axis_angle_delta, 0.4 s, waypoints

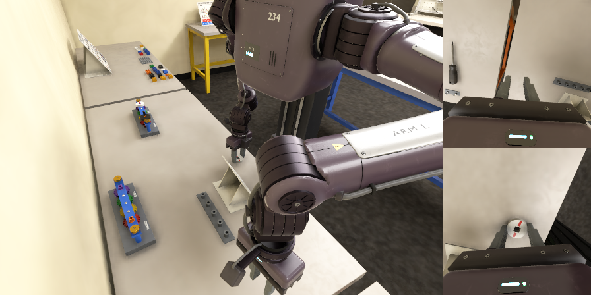R 60 -147 14, 0 0 -100, -99 -12 0, 43. L 430 344 211, 0 0 -100, 0 -100 0, 28. Base. Camera 630 475 699, -49 -63 -60, -79 61 0

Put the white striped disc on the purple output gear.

right position: 0.3 -0.1 5.2; gripper: 3.3
left position: 0.0 0.0 0.0; rotation: 0.99 -0.16 -0.02 0.1
base: 0.0 0.0 0.0
